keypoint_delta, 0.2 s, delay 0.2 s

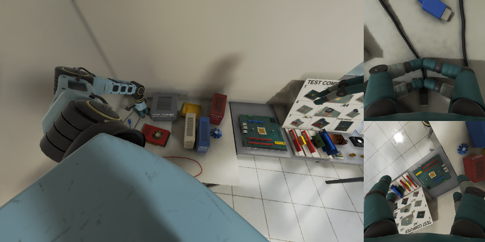R 455 263 203, 0 100 0, -77 0 64, 112, tips 19 -66 131, 19 66 131, -19 66 131, -19 -66 131. L -278 692 479, -11 99 -12, -73 0 69, 0, tips 19 4 111, 19 -8 112, -19 -7 110, -19 6 110. Base. Head 40 58. Camera 689, 0 85 53, 100 0 0

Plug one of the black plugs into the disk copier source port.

R499500500 L477503499495500504505500495t500509498i500493497m500493499r500508499
